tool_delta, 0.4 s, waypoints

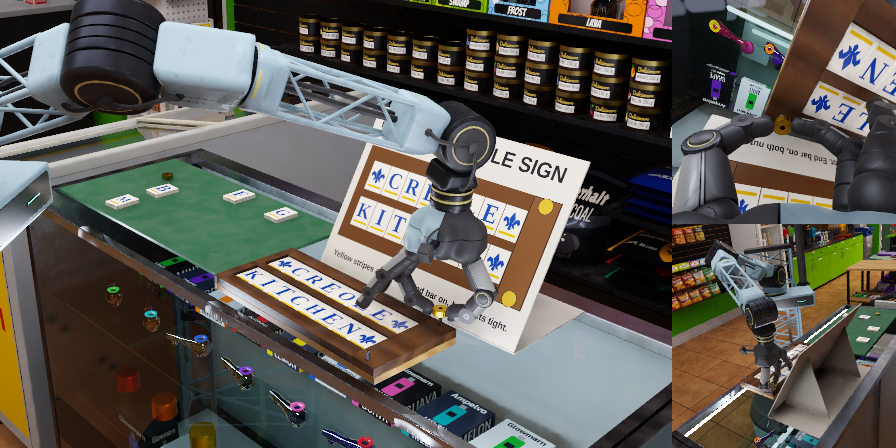R 158 632 1158, -4 100 2, -88 -4 48, 20, tips 0 -24 158, 30 111 168, 0 19 161, -30 110 167. Camera 678, 0 39 92, 100 -1 0

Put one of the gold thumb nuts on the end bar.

R500500507500500500486t500502499i500500500m500497499r500501500
